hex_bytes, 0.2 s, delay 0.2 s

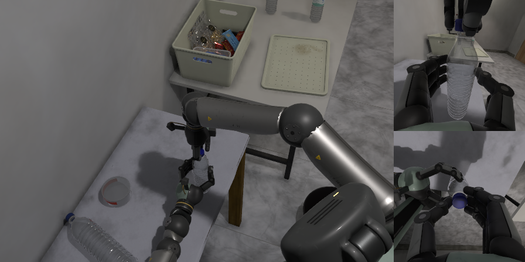R -52 1064 796, 1 100 5, 16 -5 99, 26, tips 0 -22 146, 23 16 146, 0 22 147, -23 16 146. L -58 1150 792, 30 0 95, 95 0 -30, 51, tips 0 38 145, 23 -26 146, 0 -30 146, -23 -30 147. Camera 1296, -4 77 64, 100 6 0

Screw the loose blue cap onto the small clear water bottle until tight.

7F97F08117D992CA66EC38008937D28007AE7E78007A17DF8007B27E7800800800800800800B74800800800800800800800800800800800800
